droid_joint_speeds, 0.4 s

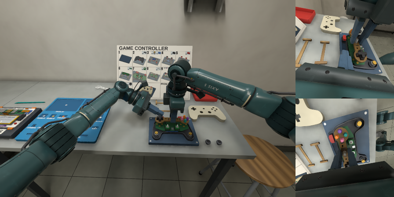R joints 81 25 -77 82 -100 98 -32, 518 -105 64, 0 0 -100, -100 4 0, 19. L joints 63 6 -51 44 107 -79 -82, 562 -58 47, -20 -85 -48, -97 24 -1, 0. Torso joints 253. Base. Head 0 36. Camera 116 0 448, 81 0 -58, 0 -100 0

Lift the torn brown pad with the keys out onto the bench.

[0.03, 0.00, 0.01, 0.00, 0.02, 0.03, 0.00, 0.87, 0.00, 0.00, 0.00, 0.00, 0.00, 0.00, 0.00, 1.00, 0.000, 0.000, 0.000, 0.000, 0.00, 0.00]
